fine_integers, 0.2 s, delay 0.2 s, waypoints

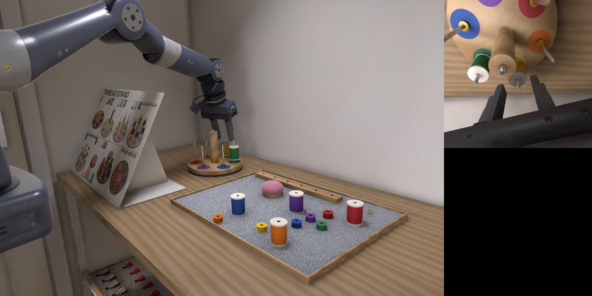R 781 94 93, 28 4 -96, -15 99 0, 41. Base. Camera -19 -650 333, 70 67 -25, 68 -73 -5
78087,9414,9304,-2156,28504,246,4122,0,0,0

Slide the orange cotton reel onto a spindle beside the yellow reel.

77283,7965,12165,-2174,28524,254,4122,4,75,1
